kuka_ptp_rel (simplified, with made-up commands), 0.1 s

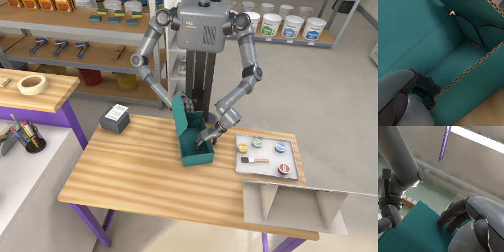R joints 21 37 -70 86 -101 -64 139, 521 -6 894, 92 29 -26, 25 8 96, 71, tips 17 3 124, 27 90 125, 6 91 124, -16 90 121. L joints 42 27 -34 71 69 -68 -47, 640 101 820, 0 3 -100, -29 96 3, 66, tips 17 -5 123, 27 -88 125, 6 -88 124, -16 -88 121. Torso joints 672. Base. Camera 1391 76 1752, -68 -6 -73, -13 99 3

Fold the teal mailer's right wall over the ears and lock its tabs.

R: PTP_REL {A1 -0.36, A2 0.53, A3 0.81, A4 1.97, A5 3.23, A6 2.89, A7 -2.84}
R: GRIP(70.7)
L: PTP_REL {A1 0.02, A2 -0.01, A3 0.00, A4 -0.05, A5 0.01, A6 0.00, A7 -0.03}
L: SET_index({index_x -0.1, index_y -1.3, index_z 0.0})
